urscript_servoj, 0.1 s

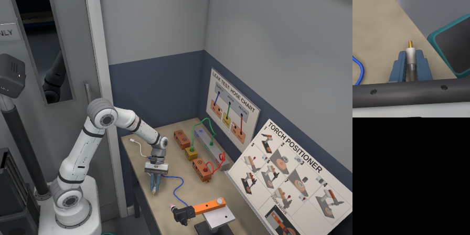R joints -15 26 117 149 -67 150, 446 -6 874, -26 -57 -78, -91 42 0, 15. Torso joints 407. Camera 261 -825 1975, 25 74 -62, 95 -30 4
servoj([-0.2654, 0.4471, 2.0477, 2.5967, -1.1770, 2.6200])
rq_move(221)
set_torso([0.407])

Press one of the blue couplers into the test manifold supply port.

servoj([-0.2655, 0.4673, 2.0542, 2.5907, -1.1540, 2.6332])
rq_move(255)
